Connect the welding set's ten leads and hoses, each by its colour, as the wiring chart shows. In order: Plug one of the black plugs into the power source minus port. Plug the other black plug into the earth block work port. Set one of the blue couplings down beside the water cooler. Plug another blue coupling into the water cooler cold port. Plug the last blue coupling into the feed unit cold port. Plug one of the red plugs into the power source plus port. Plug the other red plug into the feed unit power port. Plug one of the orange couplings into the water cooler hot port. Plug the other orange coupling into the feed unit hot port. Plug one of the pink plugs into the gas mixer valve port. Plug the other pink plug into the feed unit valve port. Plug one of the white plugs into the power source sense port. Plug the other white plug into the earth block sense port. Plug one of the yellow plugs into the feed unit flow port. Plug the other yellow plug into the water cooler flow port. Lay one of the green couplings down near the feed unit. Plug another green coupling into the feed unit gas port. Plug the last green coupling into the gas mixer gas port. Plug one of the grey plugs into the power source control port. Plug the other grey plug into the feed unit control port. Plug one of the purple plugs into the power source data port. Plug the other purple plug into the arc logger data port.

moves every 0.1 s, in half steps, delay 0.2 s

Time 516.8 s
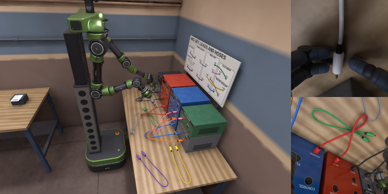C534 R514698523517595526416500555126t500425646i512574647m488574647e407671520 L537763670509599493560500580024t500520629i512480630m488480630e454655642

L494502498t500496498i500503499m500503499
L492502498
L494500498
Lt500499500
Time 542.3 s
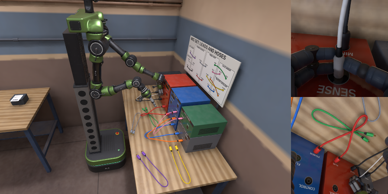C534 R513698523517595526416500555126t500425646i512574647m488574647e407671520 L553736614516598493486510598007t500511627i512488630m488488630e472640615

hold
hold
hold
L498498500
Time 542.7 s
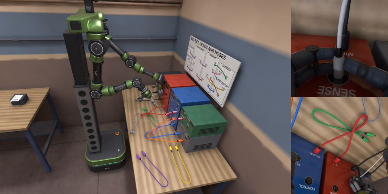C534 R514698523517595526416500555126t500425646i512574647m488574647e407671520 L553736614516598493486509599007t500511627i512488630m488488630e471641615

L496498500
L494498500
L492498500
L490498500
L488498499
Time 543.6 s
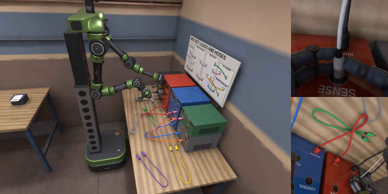C534 R514698523517595526416500555126t500425646i512574647m488574647e407671520 L553735614516598493486510598007t500512628i512488630m488488630e468644615

Lt500485490i500513493
hold
hold
L496496500500500500500
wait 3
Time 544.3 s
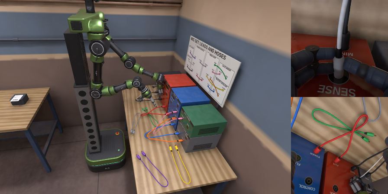C534 R514698523517595526416500555126t500425646i512574647m488574647e407671520 L553735614516598493486510598007t500512628i512488630m488488630e468644615

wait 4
Lt500489493i500509495m500510495
Lt500497498i500503499m500503499
Lt500501500i500499500m500499500
L496498500t500502500i500498500m500498500
Lt500503500i500497500m500497500
Lt500504500i500495500m500495500
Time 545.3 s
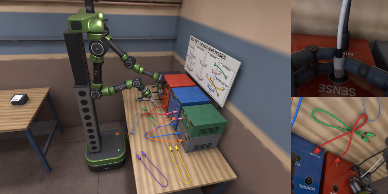C534 R514698523517595526416500555126t500425646i512574647m488574647e407671520 L553735614516598493486510598010t500514628i512487631m488486631e468644615

Lt500505501
hold
hold
hold
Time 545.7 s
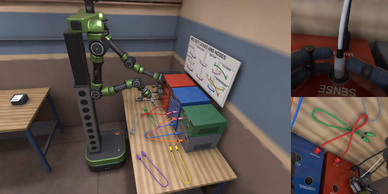C534 R514698523517595526416500555126t500425646i512574647m488574647e407671520 L553735614516598493486510598020t500519629i512482631m488482631e468644615

L496496502i500499500
L490492500
L482484501t500502501i500498500m500498500
L472466505502498498500
L463450516504494496500i500498500m500498500
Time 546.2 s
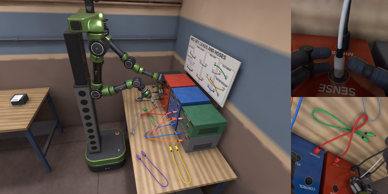C534 R514698523517595526416500555126t500425646i512574647m488574647e407671520 L552734614516598493486510598022t500520629i512481631m488481631e466646616

L450446538504486496500t500502500
L441452561504478498500m500498500
L436464581504472500500m500499500
L434474591504468500500t500502500i500499500m500498500
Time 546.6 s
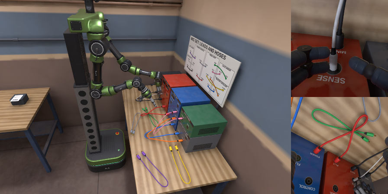C534 R514698523517595526416500555126t500425646i512574647m488574647e407671520 L545727618518598496480508598026t500522630i512479631m488479631e455656619

L434480595506466502500t500501500
L434484597506466502500t500501500i500498500
L439488599504464504500t500501500
L441496599504464504500m500499500
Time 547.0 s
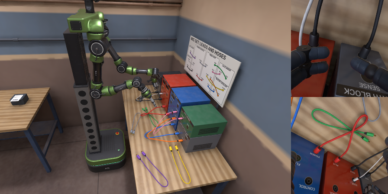C534 R514698523517595526416500555126t500425646i512574647m488574647e407671520 L535723633518598501463506593028t500523630i512478631m488478631e446662624

L444506597502462504500
L448514595502460504500
L454524592502458504500
L458530590500458504500t500501500
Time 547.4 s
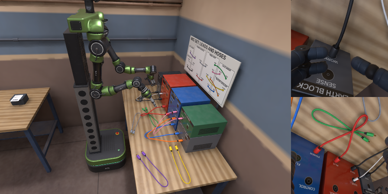C534 R514698523517595526416500555126t500425646i512574647m488574647e407671520 L526724649516599506444504583030t500524630i512477631m488477631e441664629

L462534588500458506500
L462536588500458506500
L464536588500458504500
L462536586500460504500i500499500m500499500
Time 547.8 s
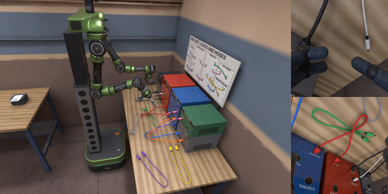C534 R514698523517595526416500555126t500425646i512574647m488574647e407671520 L520729663511599509427502568031t500525630i512477631m488477631e442663634

L466532582498462504500
L469528574498466504500
L477520555498474502500
L484514539500482502500
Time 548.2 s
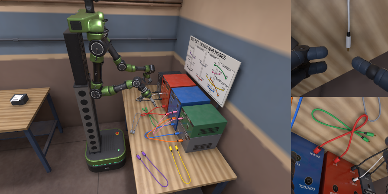C534 R514698523517595526416500555126t500425646i512574647m488574647e407671520 L515735676507599510414501551032t500525630i512476631m488476631e445662640

L491506520
L494502510500494500500
L496500502
hold
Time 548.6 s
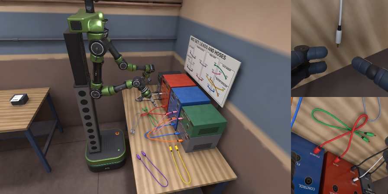C534 R514698523517595526416500555126t500425646i512574647m488574647e407671520 L513737681505599511410500544032t500525630i512476631m488476631e446660642

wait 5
L498498498
hold
hold
R498504500 L498504498
R498516500e502518500 L498518500e502516500
R498536500e502536500 L498536500e502534500
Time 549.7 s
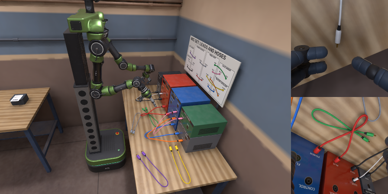C534 R514698523517595526416500555126t500425646i512574647m488574647e407671520 L513737681505599511410500543032t500525630i512476631m488476631e446660642

R498554498e500550500 L498552500e504548500
R498562498e500554500 L500562500e504552500
R498562498e500556500 L500562500e504554500
R498556500e502558500 L498556498e502556500
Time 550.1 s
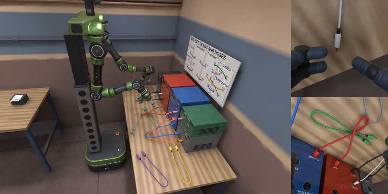C534 R514706523517595526416500555126t500425646i512574647m488574647e407678520 L513744681505599511410500543032t500525630i512476631m488476631e446667642

R498542500e506554500 L498540498e498556498
hold
hold
hold
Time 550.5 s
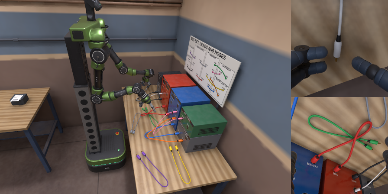C534 R514713523517595526416500555126t500425646i512574647m488574647e407686520 L513752681505599511410500543032t500525630i512476631m488476631e446675642

hold
Lm500501500
L500504500
L500508502t500499499i500501499
L500510502t500499500m500501500
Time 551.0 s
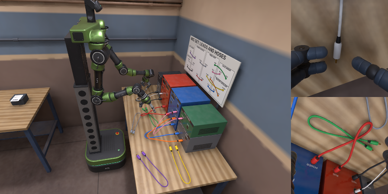C534 R514714523517595526416500555126t500425646i512574647m488574647e407687520 L513752681505599511410500543032t500525630i512476631m488476631e446676642

L500510502502502500500t500498500i500502500m500502500
L502512502t500498499i500502499m500502499
L502512504t500498500i500501500m500502500
L504512504t500498499i500501499m500502499
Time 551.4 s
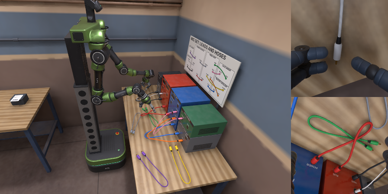C534 R514714523517595526416500555126t500425646i512574647m488574647e407687520 L513754682505599511410500543029t500524630i512477631m488478631e447675643

L502514504t500499500i500501500m500502500
L502514504t500498500
L500514504
L500512502t500499500m500501500
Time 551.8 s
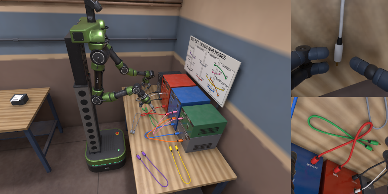C534 R514714523517595526416500555126t500425646i512574647m488574647e407687520 L514756682505599511410500544026t500522629i512479630m488480630e449674643

L500512502i500501500
L500512502
L498512500
L498512500
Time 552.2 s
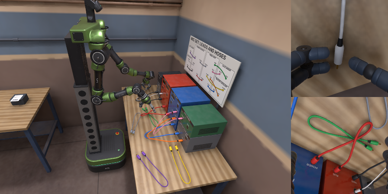C534 R514714523517595526416500555126t500425646i512574647m488574647e407687520 L514759683505599511410500544024t500521629i512479630m488481630e450673644

L498514498
L500514500
L498514500
L498510500
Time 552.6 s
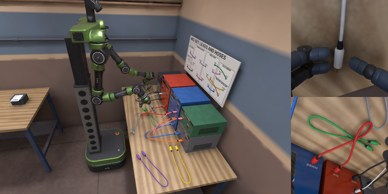C534 R514714523517595526416500555126t500425646i512574647m488574647e407687520 L514761683505599511410500544024t500521629i512480630m488481630e452672644

hold
L498504500
hold
L498502500
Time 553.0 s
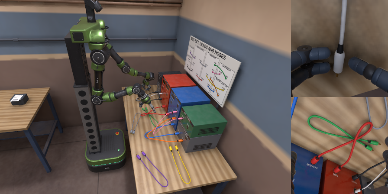C534 R514714523517595526416500555126t500425646i512574647m488574647e407687520 L515763683505599511410500544024t500521629i512480630m488481630e453671645

L498502498
L498504498
hold
L498504498t500500501i500501501
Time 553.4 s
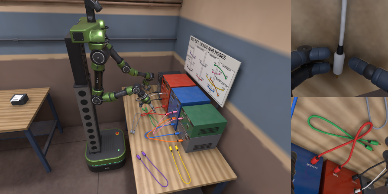C534 R514714523517595526416500555126t500425646i512574647m488574647e407687520 L514763683505599511410500544023t500521629i512480630m488481630e453671645

L498498500
hold
hold
hold
hold
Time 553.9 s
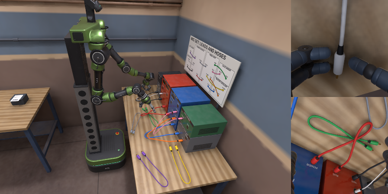C534 R514714523517595526416500555126t500425646i512574647m488574647e407687520 L515763683505599511410500544023t500521629i512481631m488481630e453671645

hold
L500502500t500499500i500501500m500501500
L502502500t500496498i500503499m500502499
L502504500t500494497i500504498m500504498
Lt500494497i500505498m500505498
Lt500495498
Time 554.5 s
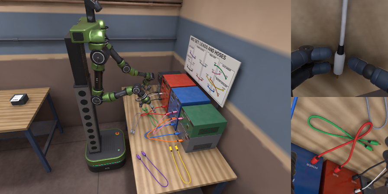C534 R514714523517595526416500555126t500425646i512574647m488574647e407687520 L515764683505599511410500544018t500518628i512483630m488482630e454670645

Li500503500
Lt500497500i500503500m500502500
L498498500500502500500m500503500
Li500503500
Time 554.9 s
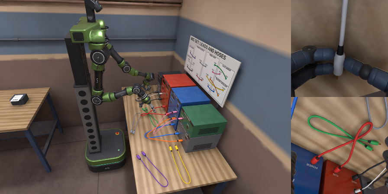C534 R514714523517595526416500555126t500425646i512574647m488574647e407687520 L515764683505599511410500544011t500513627i512486629m488486629e454670645

Lt500499500i500502500m500502500
hold
Lt500498500i500502500
Lt500497499i500503500m500502500
Li500503499m500503499
hold
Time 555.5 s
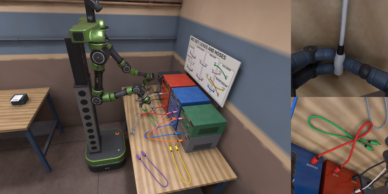C534 R514714523517595526416500555126t500425646i512574647m488574647e407687520 L515764683505599511410500544010t500513628i512487629m488487629e454670645

L498494498t500496498i500504499
L498484498502504498500
L500468494504508496500t500497499i500503500m500502500
L502452490506512496500t500498500i500502500
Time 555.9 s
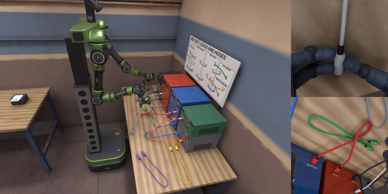C534 R514714523517595526416500555126t500425646i512574647m488574647e407687520 L515763683505599511410500544009t500513628i512487630m488487629e453671645

L505444478508518496500i500502499
L509440470508524494500
L512446461506528496500t500497498i500503498
L514452457504530496500t500496498m500503499
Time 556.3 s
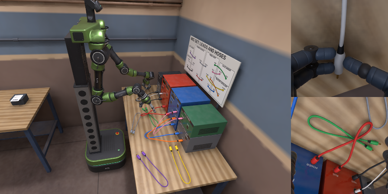C534 R514714523517595526416500555126t500425646i512574647m488574647e407687520 L516756681508599514414500551009t500513629i512487630m488487630e446676641

L514456455502530496500t500497498m500502499
L514460453502532496500
L516458453502532496500
L516460453502532496500
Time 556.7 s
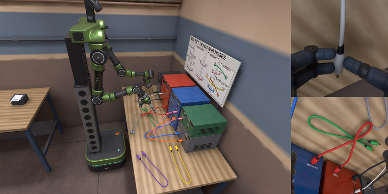C534 R514714523517595526416500555126t500425646i512574647m488574647e407687520 L519749674513598514423501564009t500513628i512487630m488487630e441679636

L518460455502530496500
L518464455500530498500
L522468457500530498500
L526472459498530500500
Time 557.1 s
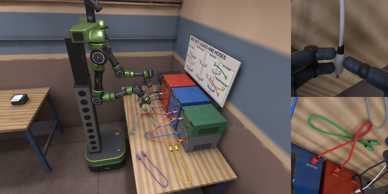C534 R514714523517595526416500555126t500425646i512574647m488574647e407687520 L522742667518598513436502577009t500513628i512487630m488487630e438681633

L530476463498530500500
L534480464496532502500
L536484466496532502500
L538486466494530502500
